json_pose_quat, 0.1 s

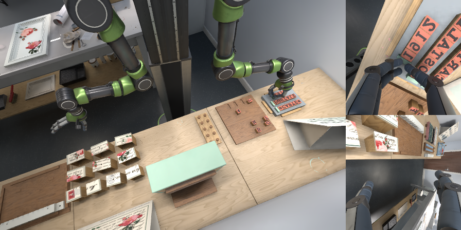R 217 -595 1083, 26 -72 -65, 22 -61 76, 126, tips 0 -75 146, 12 74 147, -12 74 147. L 132 630 905, -3 -2 -100, 79 61 -4, 3, tips 0 11 145, 12 -10 146, -12 -9 146. Base. Camera 611 -22 1799, -46 -2 -89, 15 98 -10
{"right": {"position": [0.217, -0.595, 1.083], "rotation": [0.414, 0.893, 0.157, 0.074], "gripper": 0.126, "thumb": [0.000, -0.075, 0.146], "index": [0.012, 0.074, 0.147], "middle": [-0.012, 0.074, 0.147]}, "left": {"position": [0.132, 0.630, 0.905], "rotation": [0.007, -0.441, -0.897, 0.017], "gripper": 0.003, "thumb": [0.000, 0.011, 0.145], "index": [0.012, -0.010, 0.146], "middle": [-0.012, -0.009, 0.146]}, "base": [0.000, 0.000, 0.000]}

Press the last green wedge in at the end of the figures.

{"right": {"position": [0.217, -0.594, 1.083], "rotation": [0.414, 0.894, 0.157, 0.074]}, "left": {"position": [0.132, 0.630, 0.901], "gripper": 0.004, "middle": [-0.012, -0.010, 0.146]}}
